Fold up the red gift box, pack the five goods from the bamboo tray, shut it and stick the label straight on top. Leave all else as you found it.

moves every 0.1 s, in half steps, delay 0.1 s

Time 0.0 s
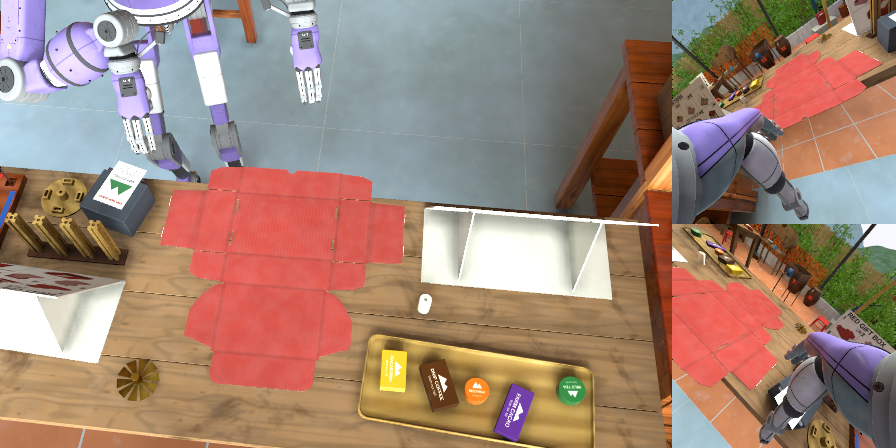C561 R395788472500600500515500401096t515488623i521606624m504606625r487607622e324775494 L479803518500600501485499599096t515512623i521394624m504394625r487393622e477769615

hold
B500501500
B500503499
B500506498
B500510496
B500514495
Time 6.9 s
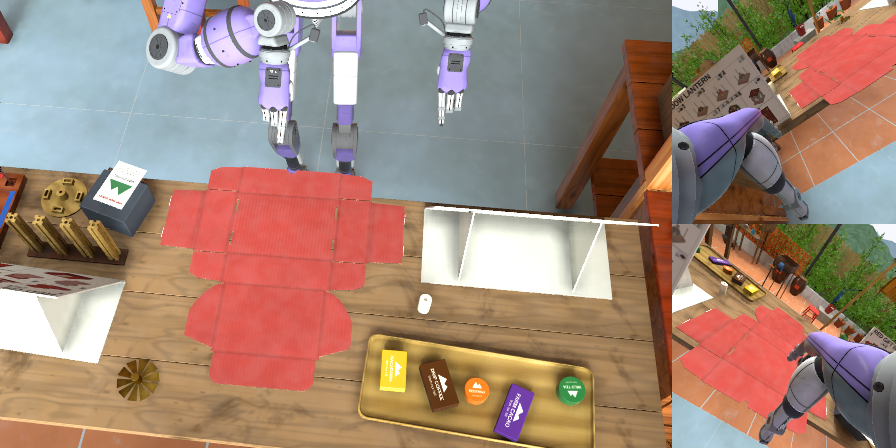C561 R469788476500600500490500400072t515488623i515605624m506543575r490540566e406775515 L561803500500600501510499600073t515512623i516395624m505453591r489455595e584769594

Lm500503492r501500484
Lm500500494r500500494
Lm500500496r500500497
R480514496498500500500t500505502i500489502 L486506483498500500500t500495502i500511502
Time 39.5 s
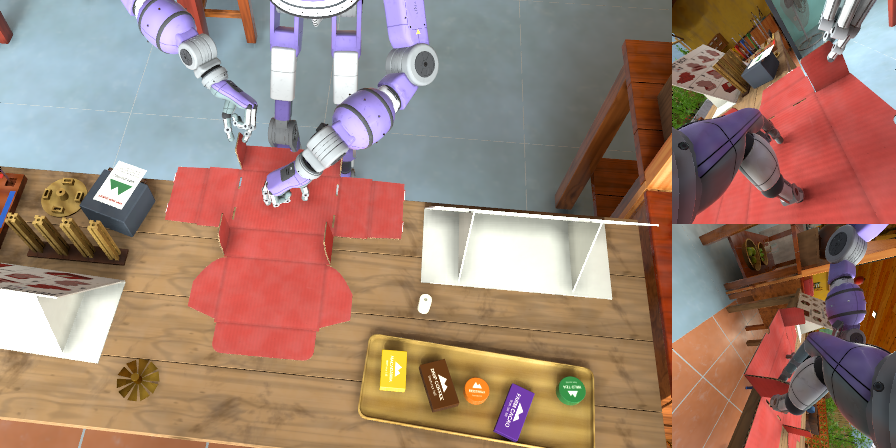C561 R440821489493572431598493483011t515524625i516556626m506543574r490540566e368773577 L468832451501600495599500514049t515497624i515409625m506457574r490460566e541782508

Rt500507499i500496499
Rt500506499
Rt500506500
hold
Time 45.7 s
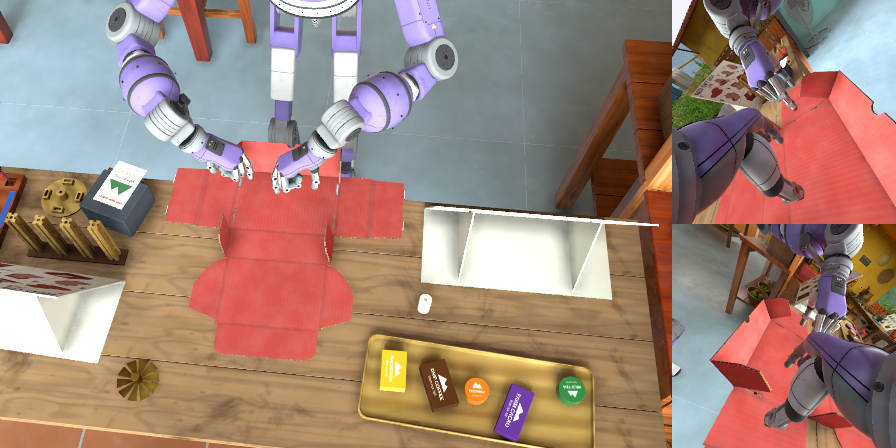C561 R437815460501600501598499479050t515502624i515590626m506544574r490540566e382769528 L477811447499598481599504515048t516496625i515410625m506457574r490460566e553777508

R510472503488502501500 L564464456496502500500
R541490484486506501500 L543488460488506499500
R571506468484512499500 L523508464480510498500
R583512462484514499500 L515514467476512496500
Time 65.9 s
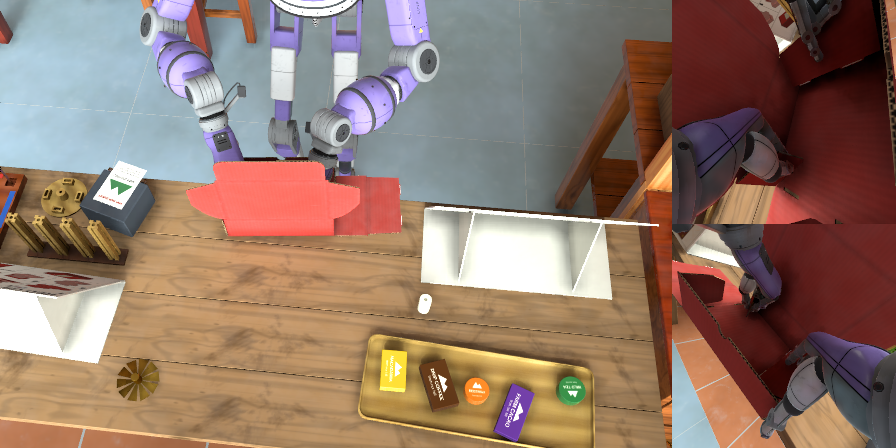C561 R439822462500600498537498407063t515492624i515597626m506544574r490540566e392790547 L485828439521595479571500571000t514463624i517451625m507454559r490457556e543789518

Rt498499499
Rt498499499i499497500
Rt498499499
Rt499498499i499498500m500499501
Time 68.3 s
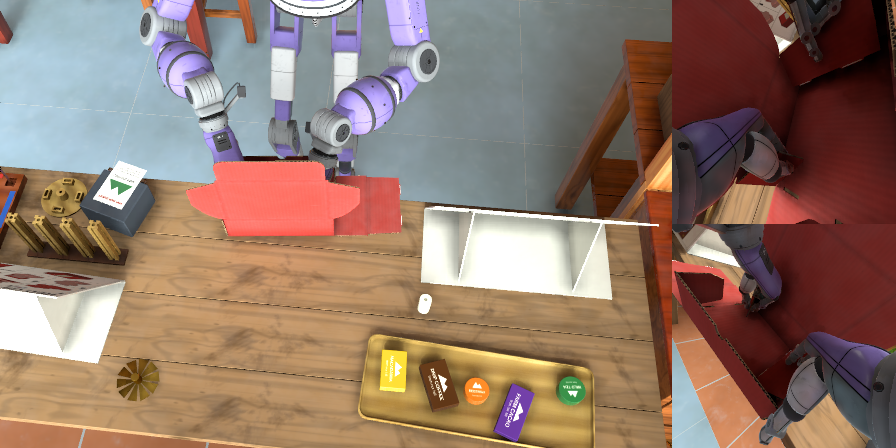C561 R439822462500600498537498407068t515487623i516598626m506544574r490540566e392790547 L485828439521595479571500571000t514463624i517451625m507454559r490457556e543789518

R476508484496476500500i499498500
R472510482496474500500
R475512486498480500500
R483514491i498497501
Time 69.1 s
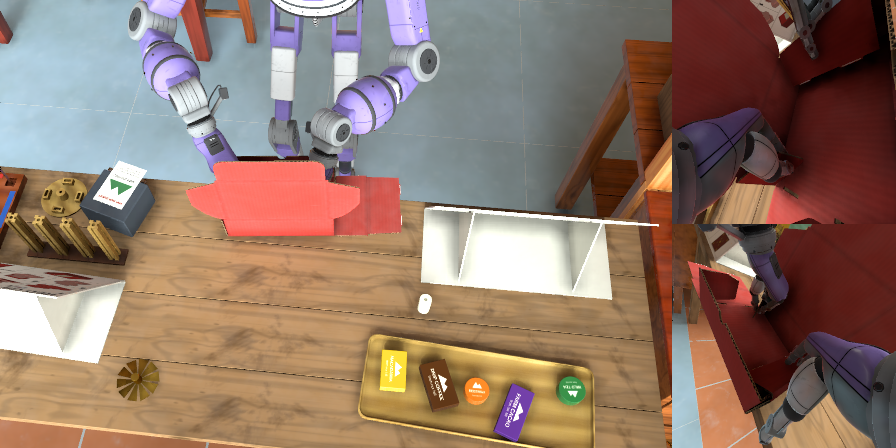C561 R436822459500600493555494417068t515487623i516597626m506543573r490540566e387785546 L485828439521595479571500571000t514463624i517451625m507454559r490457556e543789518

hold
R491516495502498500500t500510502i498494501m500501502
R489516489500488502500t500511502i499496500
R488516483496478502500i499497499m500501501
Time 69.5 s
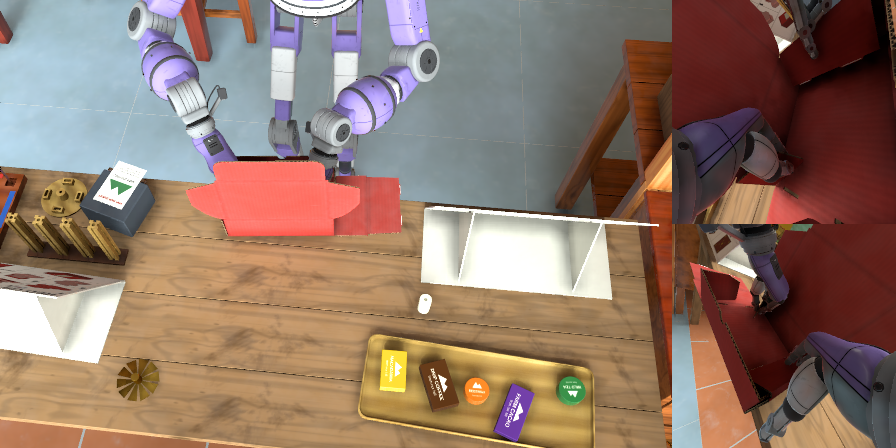C561 R435822459501600493558494419062t515492624i516596626m506543573r490540566e386785546 L485828439521595479571500571000t514463624i517451625m507454559r490457556e543789518

R488516481496474502500t500506500i499501499
R488514483496474502500t500504500i499504500
R493516485494474505500t500504500i499504500
R497518488494472505500t500505500i499501500
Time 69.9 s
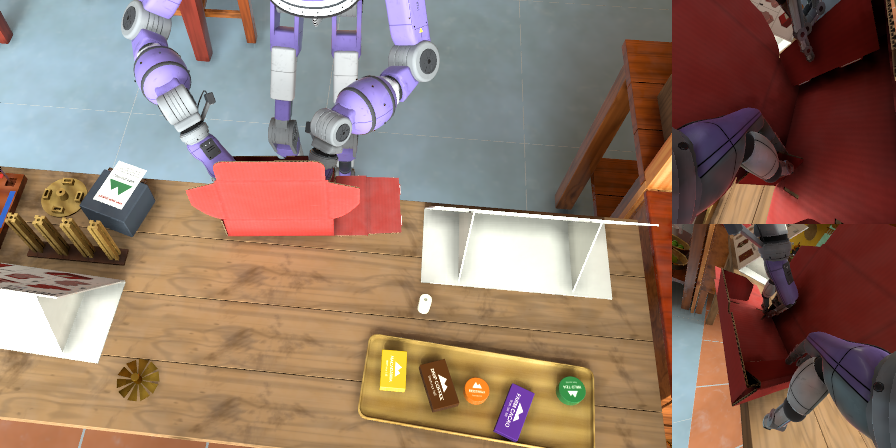C561 R434822456501599487573491432055t515500624i516599626m506543571r490540566e384782543 L485828439521595479571500571000t514463624i517451625m507454559r490457556e543789518

R499518490494472505500i499500500
R499518490494472505500t500504500
R501520492496472504500t500504500
R504522496497472506500t500504500
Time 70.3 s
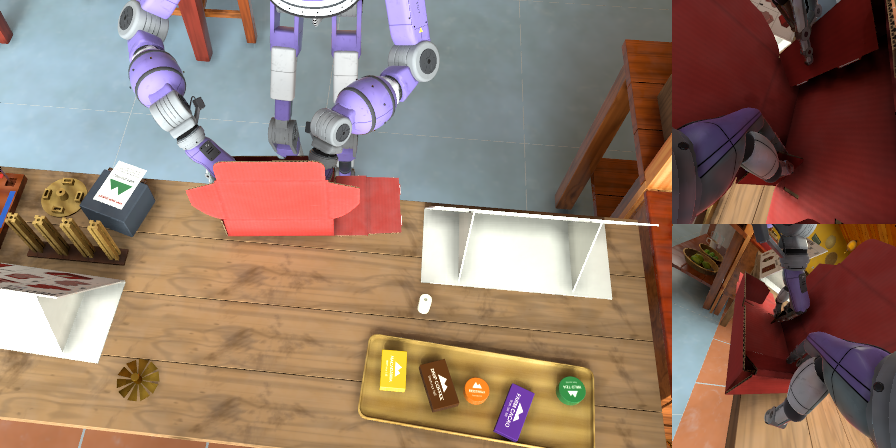C561 R433823454501598481586490450051t515505624i515600625m506543570r490540566e383780541 L485828439521595479571500571000t514463624i517451625m507454560r490457556e543789518

R504522498497472506500t500504500
R508524499497476510500t500504500
R516526505500488518500t500504500m500501505
R523528508502498526500
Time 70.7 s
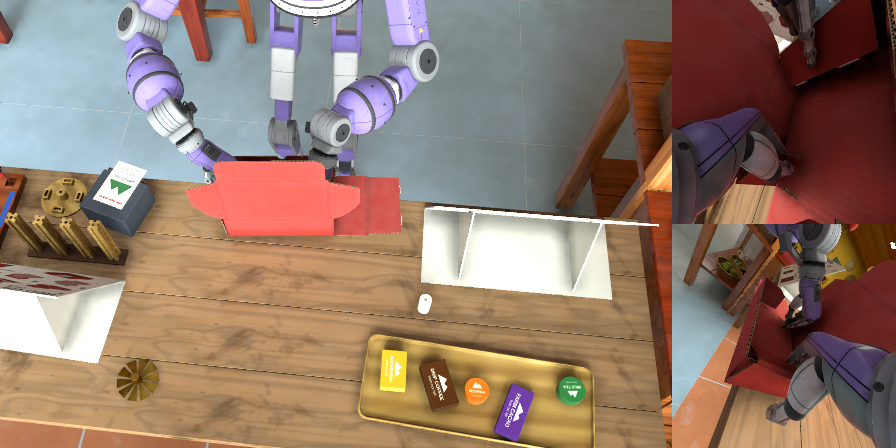C561 R434823453498597475594493466046t515510624i514600625m506542568r490540566e384779538 L485828439521595479571500571000t514463624i517451625m507454559r490457556e544789518

R523530508501502528500t500503500
R517528507500502526500t500503500
R508524501502502520500
R504518500501500512500t500502500
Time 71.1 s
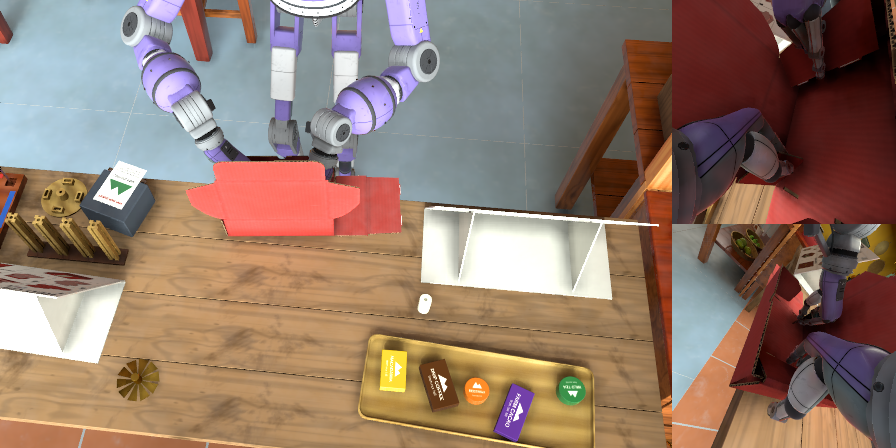C561 R438826455480595475593511466043t515514624i514600625m506544570r490540566e386780535 L485828439521595479571500571000t514463624i517451625m507454559r490457556e544789518

R502516498501500510500t500502500
R502516500501500508500
Rt500502500
Rt500497500
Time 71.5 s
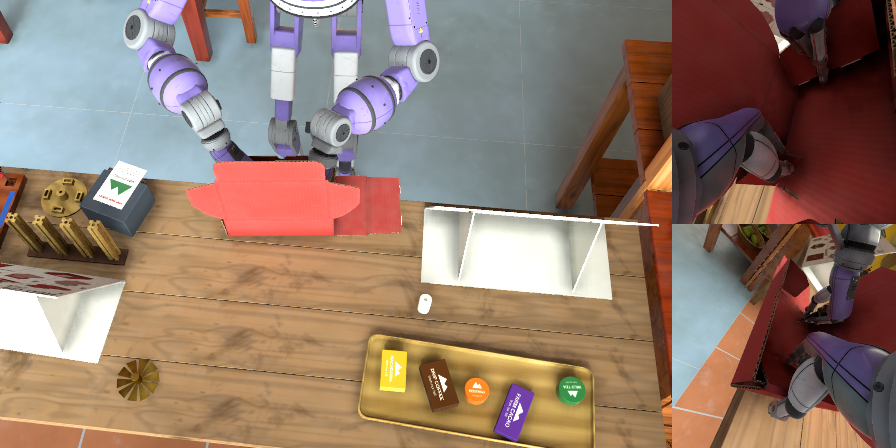C561 R438827455474593474592517466041t515515625i515600625m506544571r490540566e388780534 L485828439521595479571500571000t514463624i517451625m507454559r490457556e543789518

Rt501505500i501492502m500500502r500500499
Rt501518497i501479503m501500500r500500497
Rt503532492i502465501m500500497
Rt503533490i502462498m500500497r500500497
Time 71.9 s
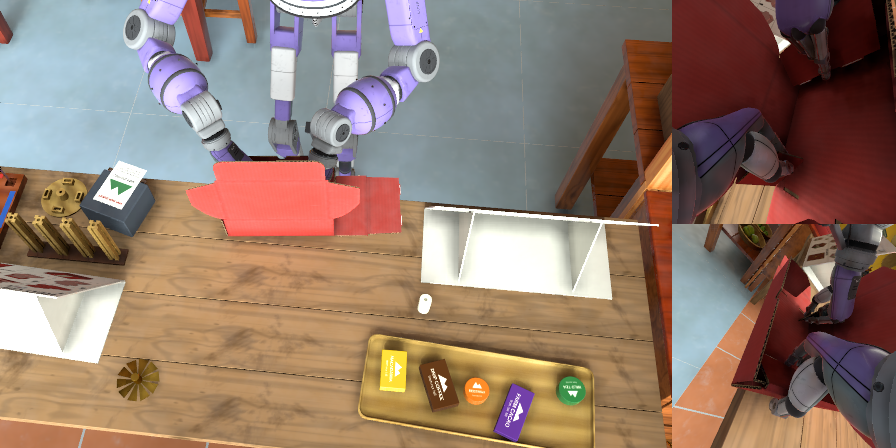C561 R438827455474593475592517466030t515522624i515590628m506544571r490540564e388780534 L485828439521595479571500571000t514463624i517451625m507454559r490457556e543789518

R502508498t504530490i502469496m500500497r500500497
Rt504529489i502473493m500500497
Rt504530488i502474493m500500497r500500497
Rt504530488m500500497r500501497
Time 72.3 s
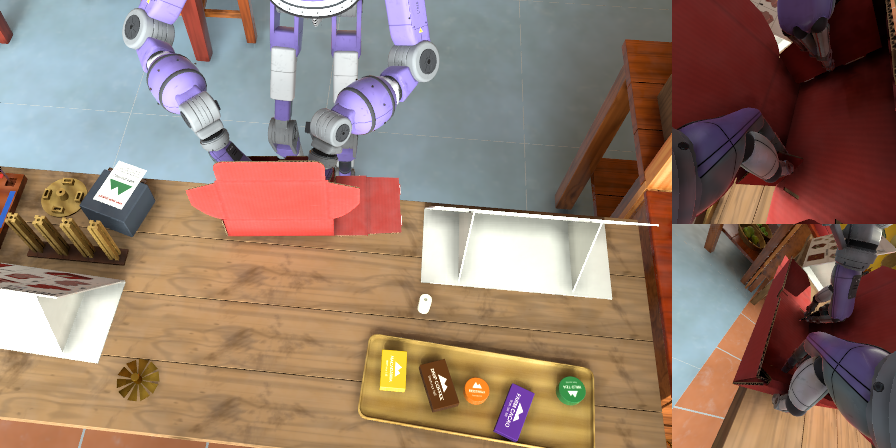C561 R437827455474593475593516466019t515527623i516578627m506544567r490540561e388780534 L485828439521595479571500571000t514463624i517451625m507454559r490457556e543789518

R504506498m500500497
R502504498r500501497
R500504496
R498502496m500501499r500501498
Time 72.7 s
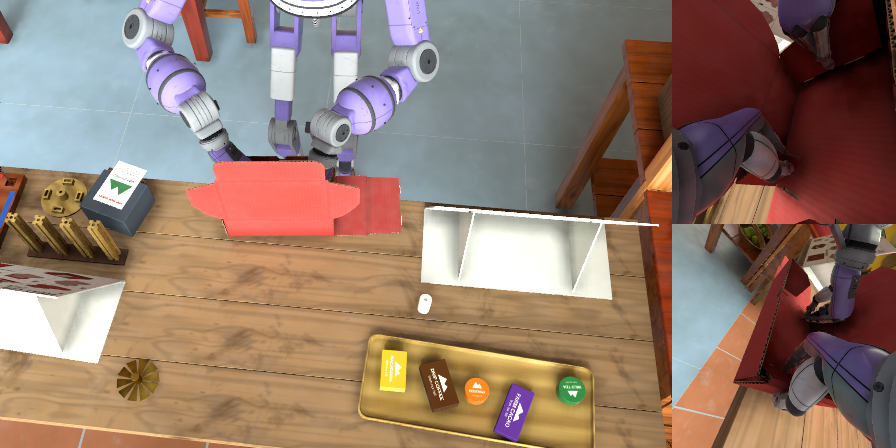C561 R437827455474593475593516466018t515528623i515578627m506544564r490541557e388780534 L485828439521595479571500571000t514463624i517451625m507454559r490457556e544789518

hold
R499502494t505539485i504464488r500501499
Rt506540484i504463487
hold
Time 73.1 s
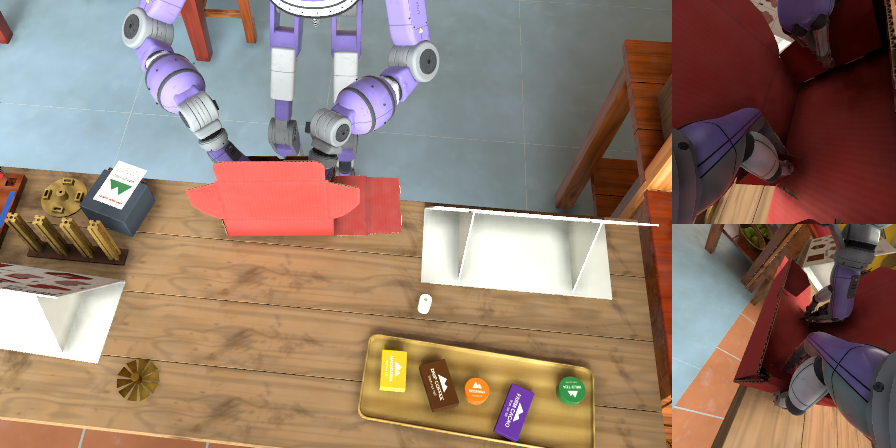C561 R437827455475593475593516466016t515530623i516576626m506545563r490543556e387780534 L485828439521595479571500571000t514463624i517451625m507454560r490457556e544789518

hold
Rt505538483i504467489
hold
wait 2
L500502496500500500500
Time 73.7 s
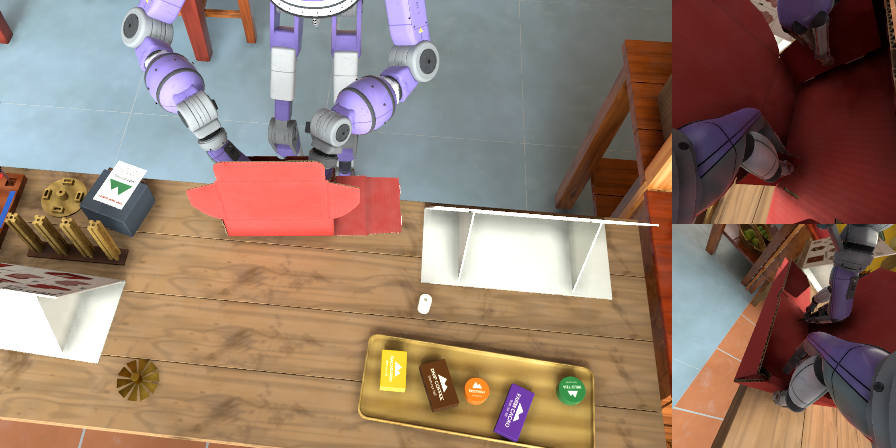C561 R437827455475594475593516467015t515530624i514576625m506545563r490543555e387780534 L485828439521595479571500571000t514463624i517451625m507454559r490457556e544789518

hold
hold
hold
hold
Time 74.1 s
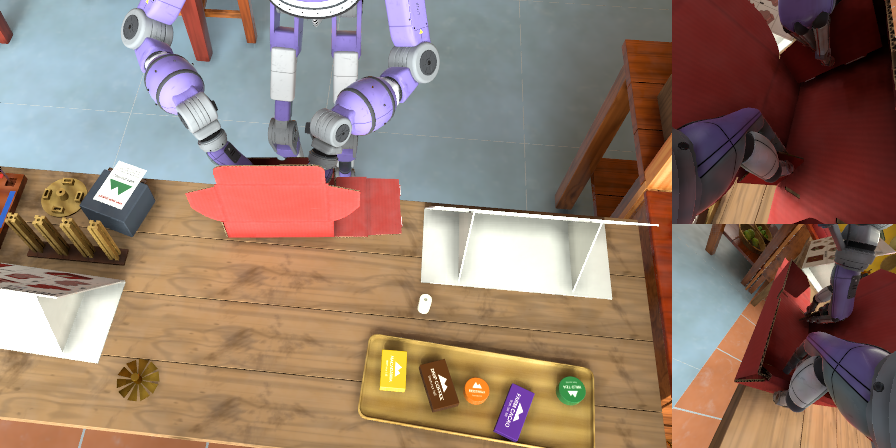C561 R437827454475594475593516467015t514530624i514575625m506545563r490543555e387780534 L485828438521595478571500571000t515463624i517451625m507454561r490457556e544789518

L500500500500500500500
hold
hold
L498504500
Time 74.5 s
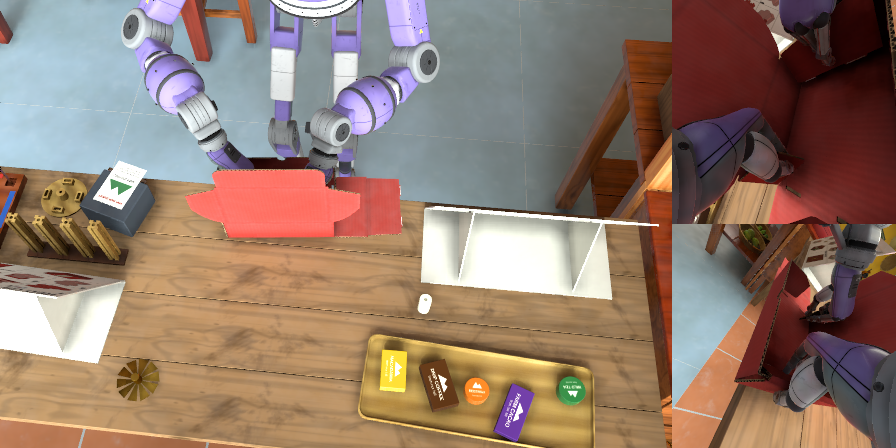C561 R437827454475594475593516467015t514531624i514576625m506545563r490543555e387779534 L485827438522595478570500571000t515463624i517451625m507454561r490457556e544789518

hold
L500500500500500500500
hold
hold
hold
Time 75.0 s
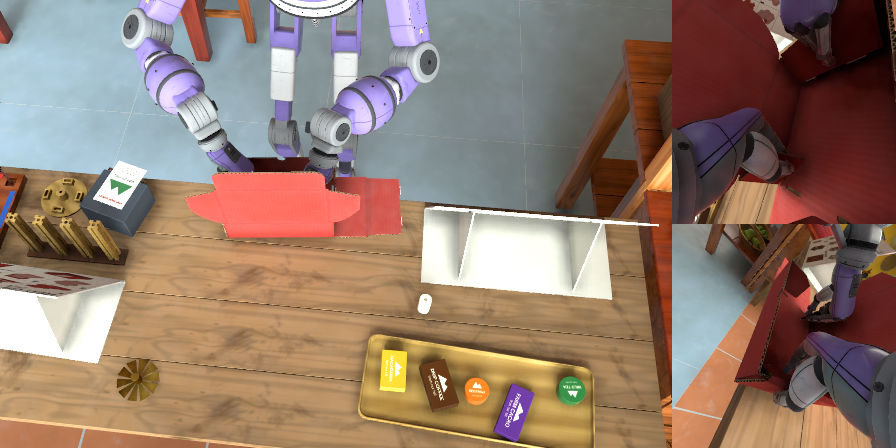C561 R437827454475594475593516467015t514531624i514575625m506545563r490543555e387779534 L485827438522595478570500571000t515463624i517451625m507454562r490457556e544789518

Lt503476490i504520490
Lt501489496i502509496
Lt500501500i500499500
Lt500501500
Lt500501500i499498500
Lt501501500i500498500
Lt501503500i499495500
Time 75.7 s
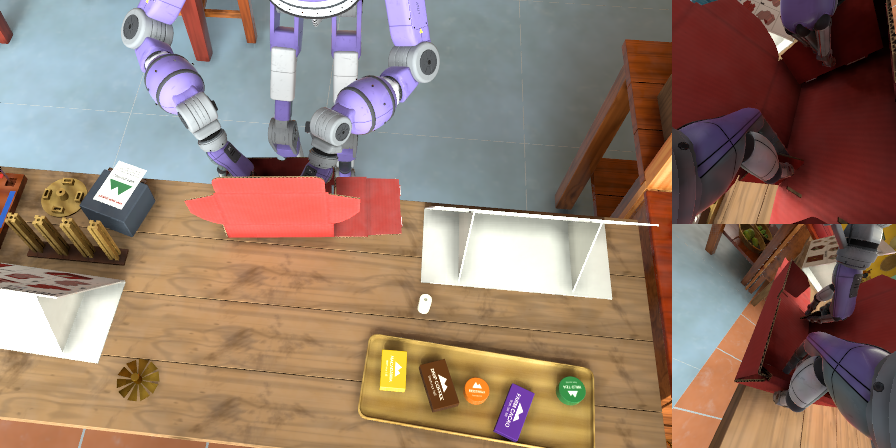C561 R437827454475594475593516467015t514531624i514576625m506545563r490543555e387779534 L485827438522595478571500571000t514466625i517450625m507454562r490457556e544789518

Lt501508499i498488500m500500502r500502505
Lt501510499i498487501m500501507r500503506
Rt505539482 Lt501506500m500502510r500502508
Lt500501500m500501505
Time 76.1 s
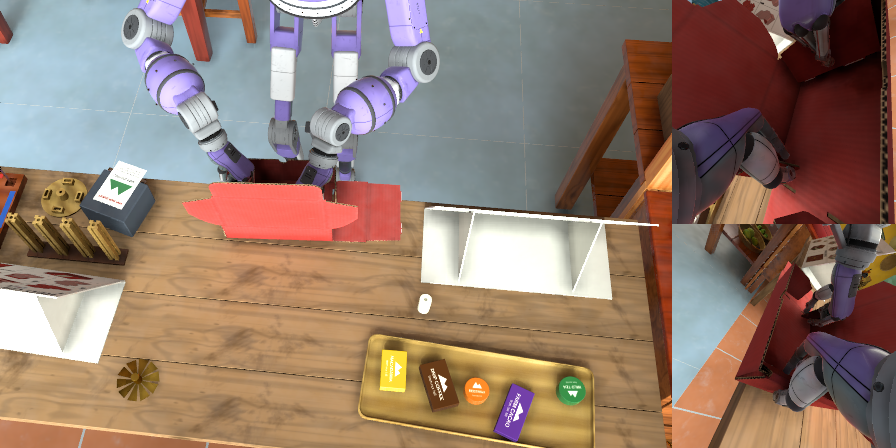C561 R437827454475593475593516466014t515531624i514575625m506546563r490543555e387780534 L485827438521595478571500571011t515473624i516439625m507455564r490459560e544789518

R500506502502502502500 Lm500501504r500500504
Rt505537482 Li500499500m500500502
L503488506504502502500r500500503
L503468514m499500502
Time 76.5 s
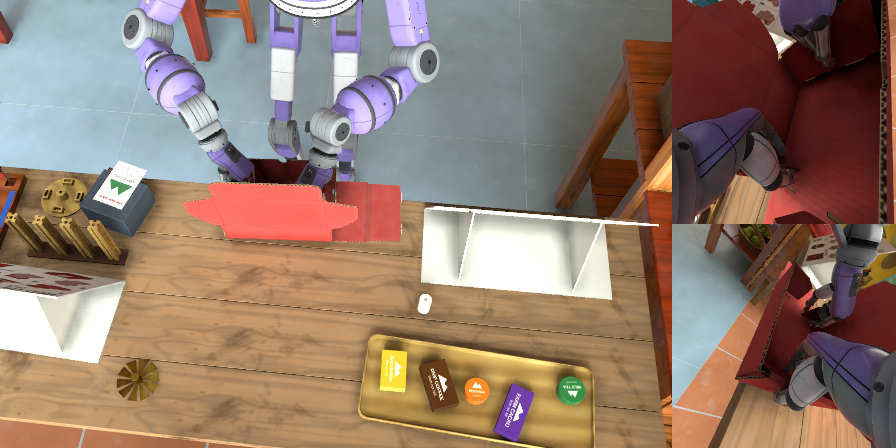C561 R437827454474593475593516466014t515532624i514575625m506546563r490543555e387779534 L485827438522595478571500571014t515475624i515435626m507457572r490460564e544789518

L502438518m499500502r500500501
L500414520
L499432514t500498500r500500499
L498470504
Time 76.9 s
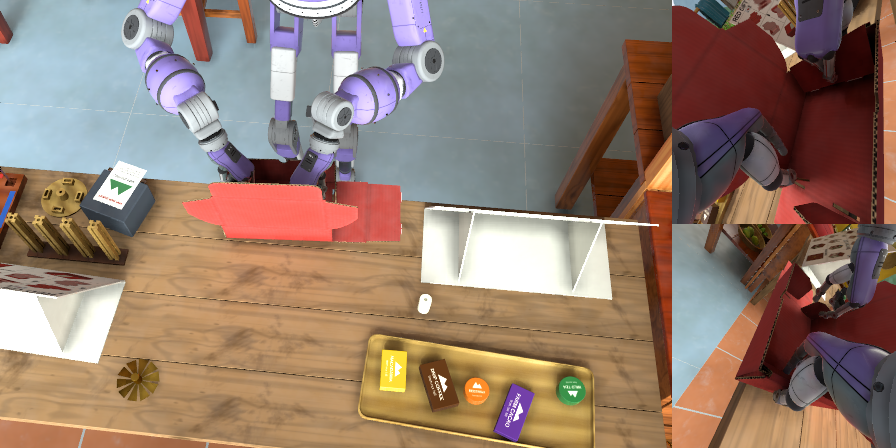C561 R437827454474593475593516466014t515532624i514575625m506546563r490543555e387780534 L485815442521596479571500570014t515474624i515434626m506457574r490460567e546787516

hold
hold
hold
L500500500
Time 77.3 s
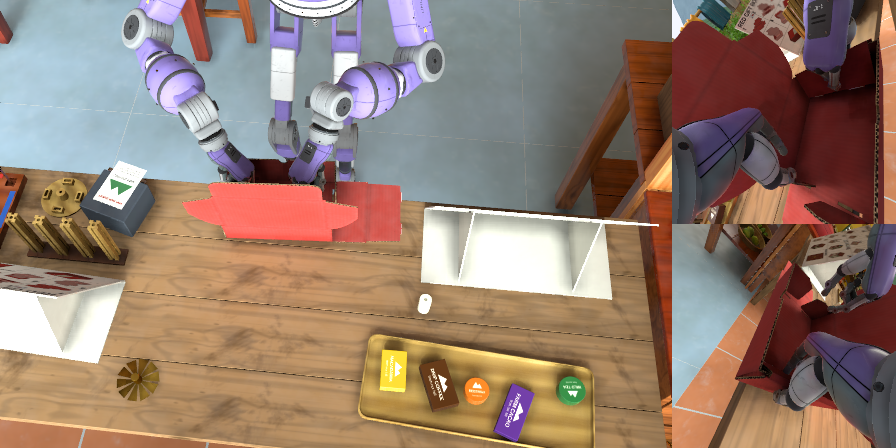C561 R437827454474593475593516466014t515532624i514575625m506546563r490543555e387780534 L485811442521596480571500570012t515472624i515434626m506457574r490460566e546787515

hold
L500498502
hold
Rt504537482
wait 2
L480496498502514502500t500497500i500505500
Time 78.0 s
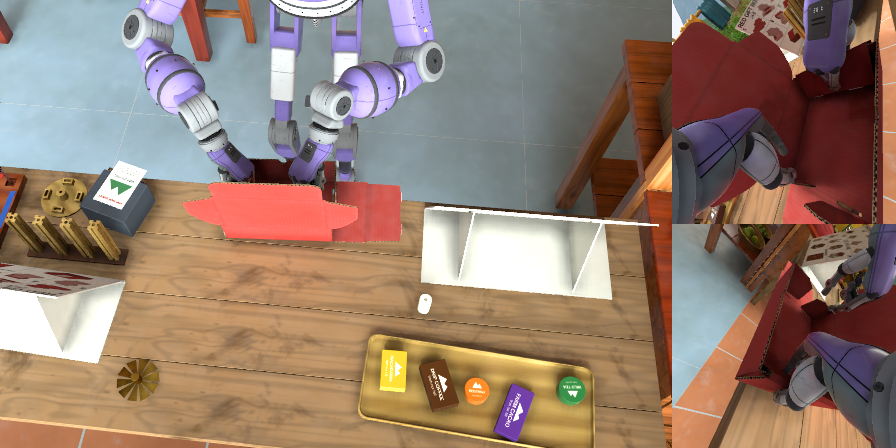C561 R437827454474593475593516466014t515532624i514575625m506546563r490543555e387780534 L485810443521596480571500570012t515472624i515434626m506457574r490460566e546787515

L459492494504528504500t500496500i500506500
L451490490505532506500i500506500
L449490492505534508500t500497501i501506500
L451490494505534506500t500497500i501506500
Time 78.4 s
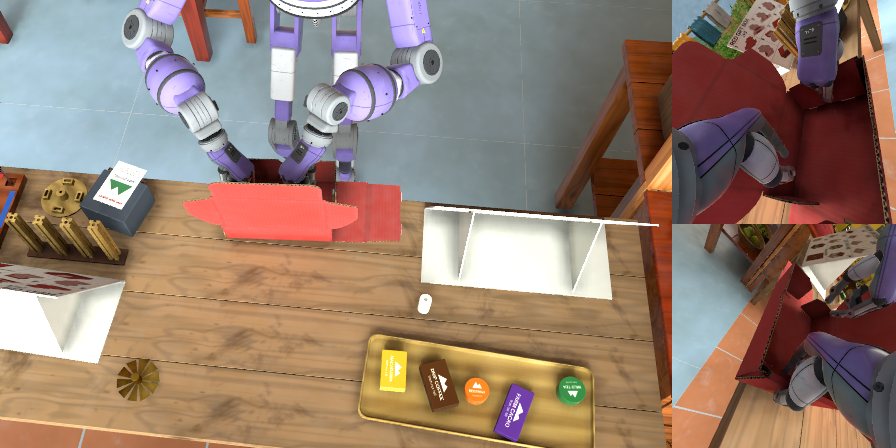C561 R437827454474593475593516466014t515532624i514575625m506546563r490543555e387780534 L478809442515597479582500558006t515469624i515439626m506457574r490460566e544784512

L451490492503532506500t500496500i501506500
L451490490503532508500t500494500i501506500
L453492492505534508500i501505499
L453492494505532506500t500495500i500504499
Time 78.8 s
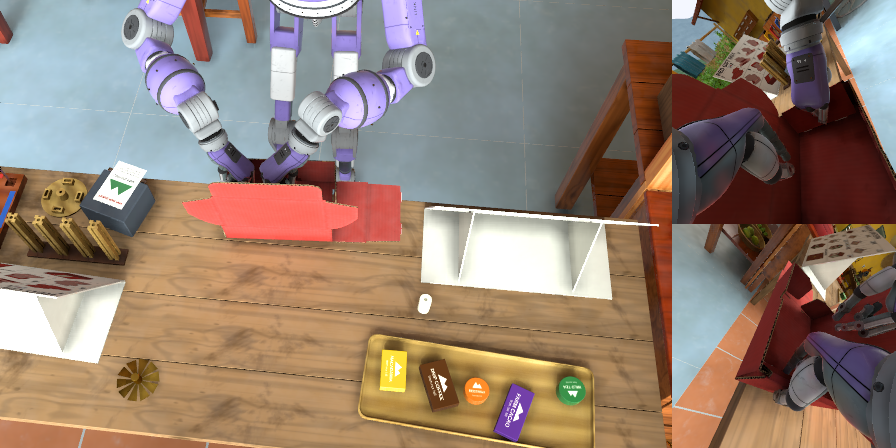C561 R437827454474593475593516466014t515532624i514575625m506546563r490543555e387780534 L467807440505598479593502536000t515465624i517446626m506457574r490460566e539780506

L453492494503532506500t500495500
L451494494503532506500t500495499i500504499
L449498494505528506500t502484494i503516494m500500498r500500498
L425502497502518504500t504472486i506529485m501500497r500500497
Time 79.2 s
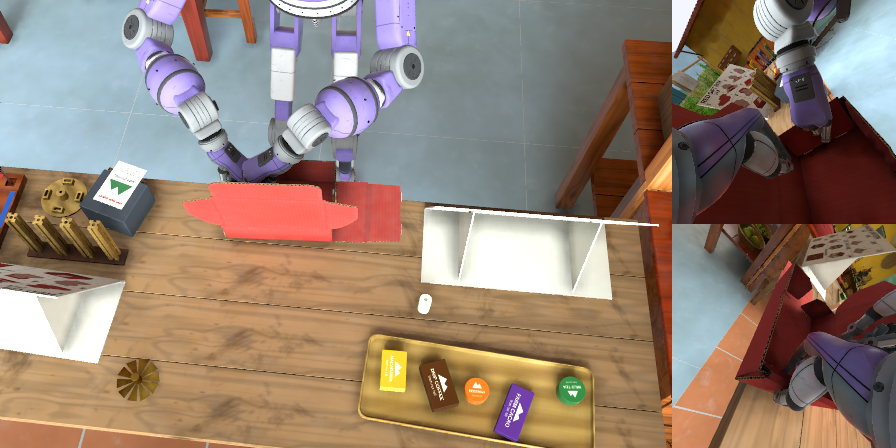C561 R437827454474593475593516466014t515532624i514575625m506546563r490543555e387780534 L456805439497598481599506512000t515460625i516448626m506457574r490460566e531775501

L407508498t505464479i507536477m501500497r500500497
L416520500t504468483i505532481m500500497r500500497
L440528501t507465481i507535478m500500497r500500497e453484496
Rt504538481 L472520501t509466481i507534478m500500497r500500497e480490496
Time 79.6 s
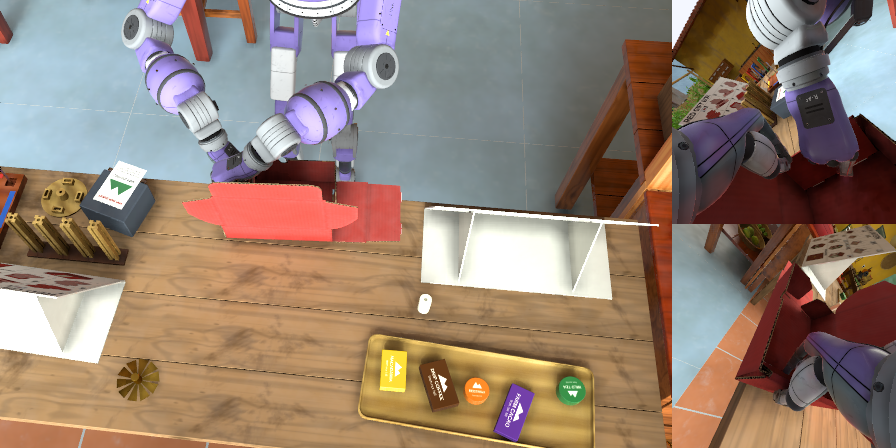C561 R437827454474593475593516466014t515532624i514575625m506546563r490543555e387780534 L439807439494598483600507504000t511457623i518452625m507456571r490460562e516770498

L492506499500500500500t508474488i505525486m500500497r500500497e494498499
Rt503537482 Lt507507504i498489504r500499498e500502500
Lt507496500i499498501m500500499r500499500
L502500498t508496500i500499501
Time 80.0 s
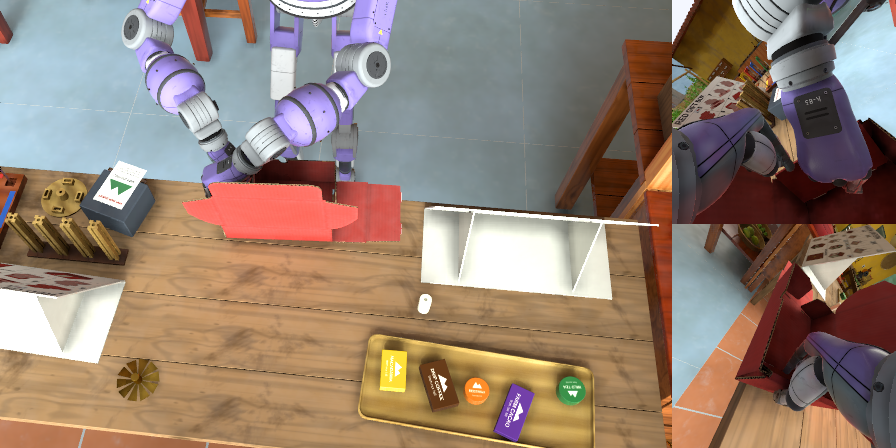C561 R437827454474593475593516466014t514532624i514575625m506546563r490543555e387780534 L435810439494598483600507504000t509448620i519463620m506456568r490459559e513769497

Rt504538481 L510500499t508504502i499492503m500501501r500500502
L518500498500502500500t506523504i497473506m500501504r500501505
L522498498500504500500t503536504i496462504m500500504r500501506
L524498496500504500500t504533504i497463504m500500505r500501505
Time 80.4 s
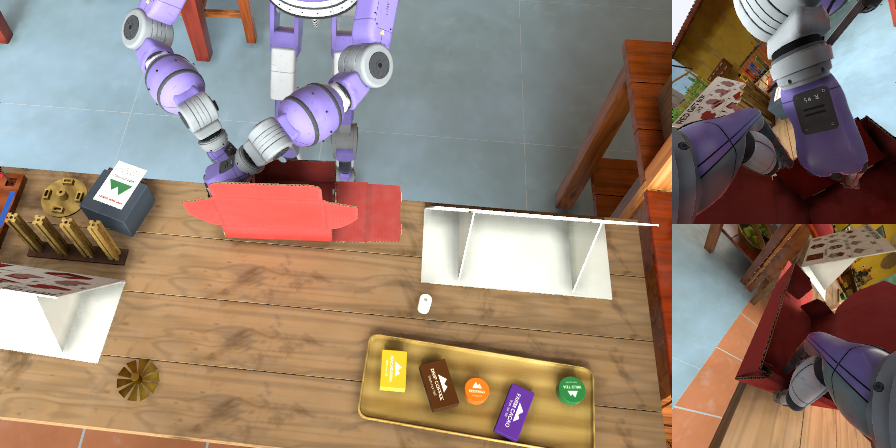C561 R437827454474593475593516466014t514532624i514575625m506546563r490543555e387780534 L437810439494598483600507503000t508452621i519458622m506456569r490459561e515769497

L522500496500506500500t504524501i498475500m500500502
L522502496m500500502
L516506497500502500500m500500501
L508512499
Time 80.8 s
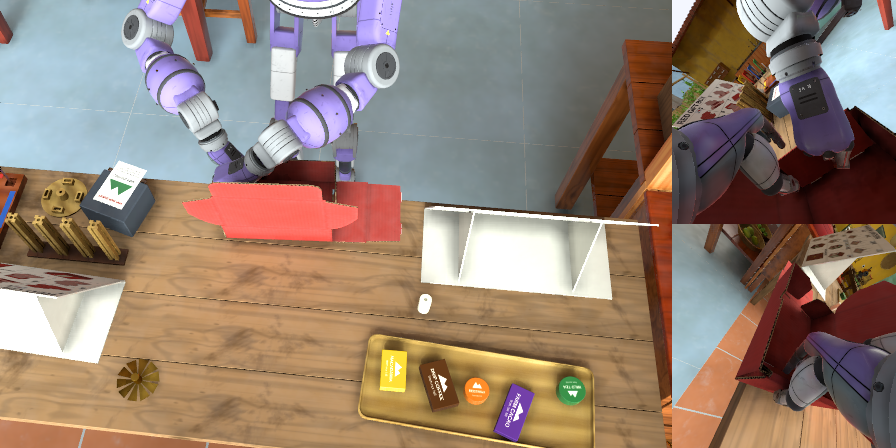C561 R437827454474593475593516466014t514532624i514575625m506546563r490543555e387780534 L442810438493598483600507500035t514487625i515419626m506456573r490460566e518770497

L504510500
hold
hold
L502508500
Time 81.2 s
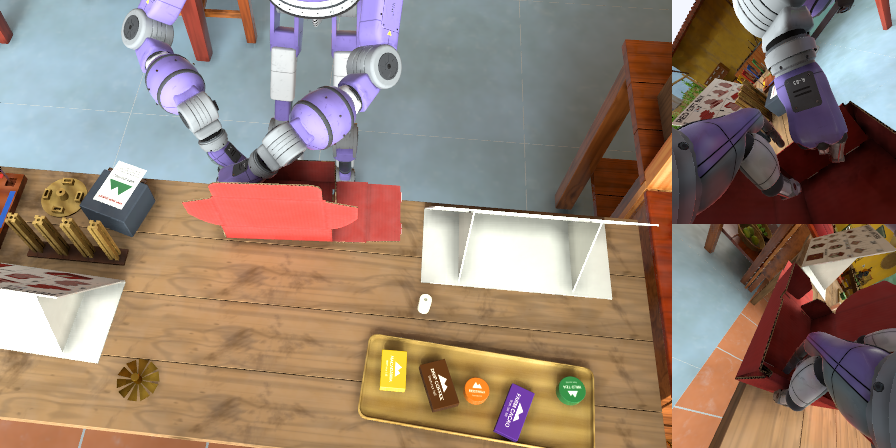C561 R437827454474593475593516466013t514532624i514575625m506546563r490543555e387780534 L443811438493598483600507499037t514489625i515417626m506456574r490460566e519771497

L504516498
L502518498
L500512500500502500500
L500510500
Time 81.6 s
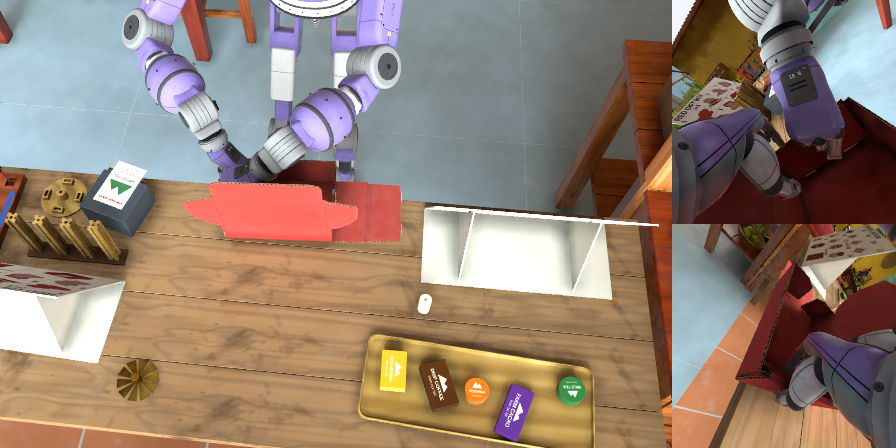C561 R437827454474593475593516466013t514532624i514575625m506546563r490543555e387780534 L443813438492598483600507499037t514489625i515418626m506456574r490460566e519771498

hold
Li501499500
hold
hold
Li501498500
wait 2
L500512500
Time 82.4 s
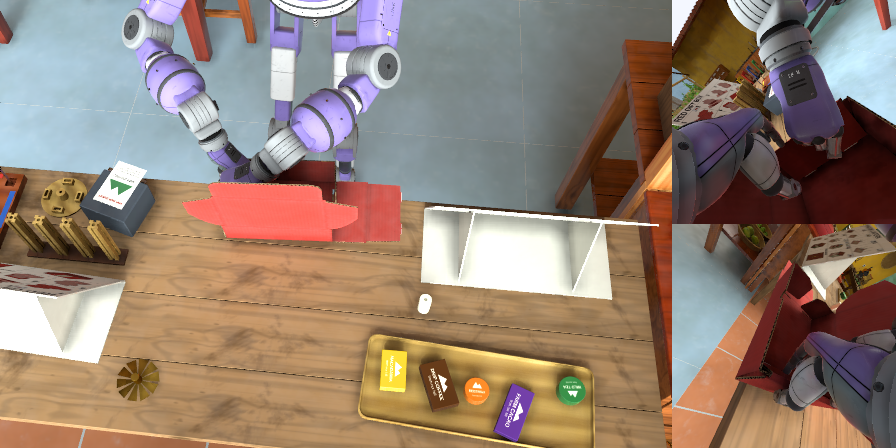C561 R437827454474593475593517466013t514532624i514575625m506546563r490543555e387780534 L443814437492598483600508498038t515489625i515417625m506456574r490460566e519771498

L500518500
L502520502
L502520502
Li501504501
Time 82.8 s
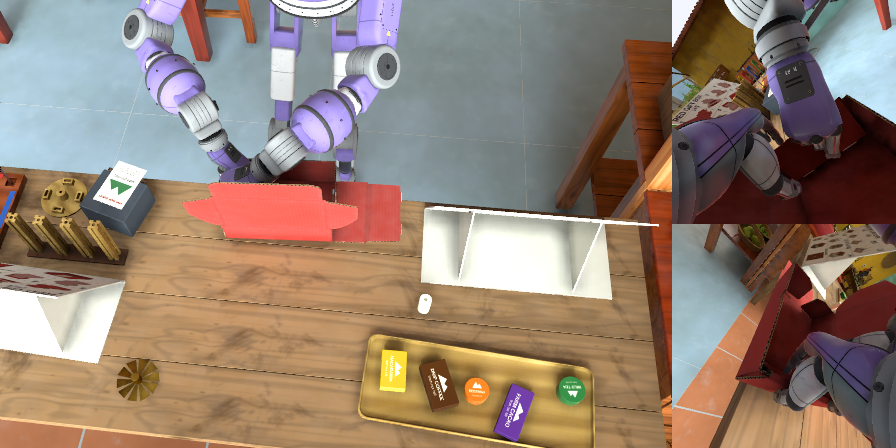C561 R437827454474593475593517466013t514532624i514575625m506546563r490543555e387780534 L443815437491598483600508498040t515489625i515412625m506456574r490460566e518772498

Li501506501
Li501508501
Li501510501
L504508500i501511500
Li501512500
Rt503537482i506469490 Li501513500
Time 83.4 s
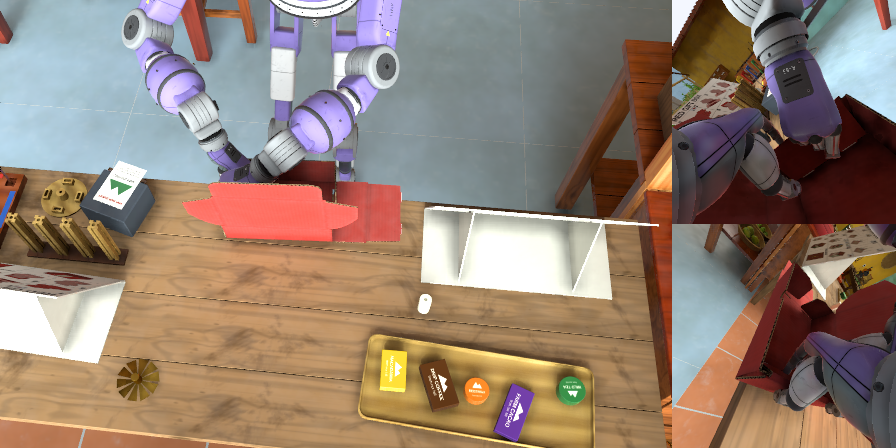C561 R437827454474593475593517466013t514532624i514575625m506546563r490543555e387780534 L443816438492598483600508498040t515489625i515412625m506456574r490460566e518772498

Rt501530487i505476494 Li501513500
Rt500524491i504482497 Li501514500
R498506500t499520493i501487498
Rt499518494i501491499 Li502513500
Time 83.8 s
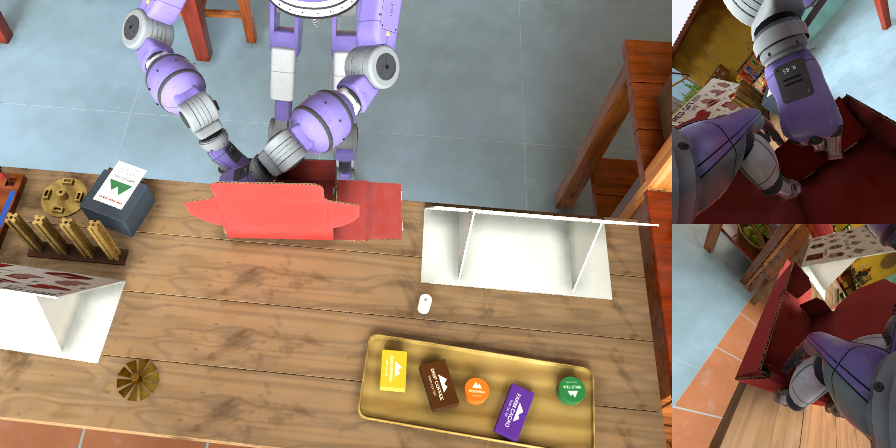C561 R437827454474593475593516466014t514532624i516575625m506546563r490543555e387780534 L443816438492598483600508498039t514489625i515414625m506456574r490460566e518772498

Rt500516495i501492499 Li502514500
Rt500514496i501493499 Li502514499
Rt500513496i501494499
Li501514499
Rt501512497i500494500
